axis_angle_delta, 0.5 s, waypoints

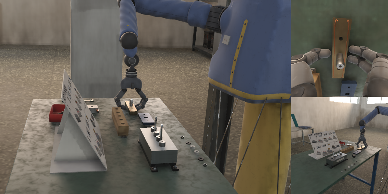R 533 -294 5, -3 0 -100, -98 19 3, 47, tips 0 -36 158, 15 34 160, -15 34 160. Base. Camera 1184 1356 604, -39 -88 -29, -92 39 5

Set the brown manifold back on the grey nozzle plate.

position: 0.0 0.0 0.0; rotation: 0.45 -0.85 -0.28 0.1; gripper: 3.3; thumb: 0.0 0.8 0.0; index: 0.0 -0.8 0.0; middle: 0.0 -0.8 0.0
base: 0.0 0.0 0.0
